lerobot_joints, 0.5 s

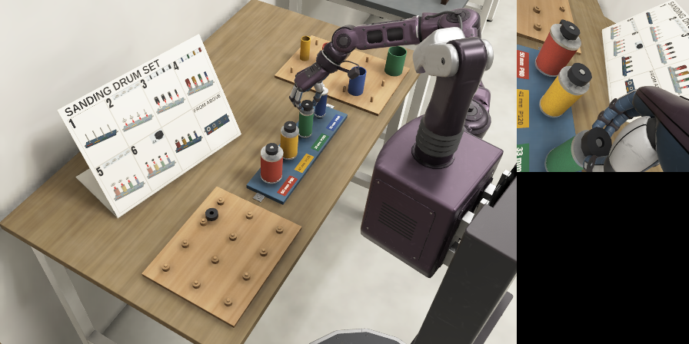R joints 97 67 -114 94 118 -43 -46, 490 -269 120, -1 0 -100, 54 84 -1, 24, tips 11 21 104, 20 58 105, 6 58 105, -8 33 49, -18 34 44. Torso joints 733. Base. Camera -154 659 1107, 44 -50 -74, -75 -66 0
{"j1.pos": 97.1, "j2.pos": 67.5, "j3.pos": -114.4, "j4.pos": 94.4, "j5.pos": 118.1, "j6.pos": -42.8, "j7.pos": -45.9, "grip.pos": 30, "thumb_x.pos": 11.2, "thumb_y.pos": 21.0, "thumb_z.pos": 104.2, "index_x.pos": 20.2, "index_y.pos": 58.0, "index_z.pos": 104.8, "middle_x.pos": 5.6, "middle_y.pos": 58.0, "middle_z.pos": 104.7, "ring_x.pos": -7.8, "ring_y.pos": 33.5, "ring_z.pos": 49.4, "little_x.pos": -18.0, "little_y.pos": 34.0, "little_z.pos": 44.4, "t1.pos": 732.9, "forward.pos": 0.0, "left.pos": 0.0, "turn_left.pos": 0.0}

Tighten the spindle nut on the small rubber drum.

{"j1.pos": 98.8, "j2.pos": 70.9, "j3.pos": -115.1, "j4.pos": 113.8, "j5.pos": 59.4, "j6.pos": -44.5, "j7.pos": 45.6, "grip.pos": 12, "thumb_x.pos": 15.4, "thumb_y.pos": 42.1, "thumb_z.pos": 98.1, "index_x.pos": 18.9, "index_y.pos": 49.2, "index_z.pos": 102.6, "middle_x.pos": 5.2, "middle_y.pos": 48.2, "middle_z.pos": 101.1, "ring_x.pos": -8.3, "ring_y.pos": 34.0, "ring_z.pos": 48.4, "little_x.pos": -18.0, "little_y.pos": 35.2, "little_z.pos": 43.1, "t1.pos": 727.0, "forward.pos": -0.1, "left.pos": 0.0, "turn_left.pos": 0.0}
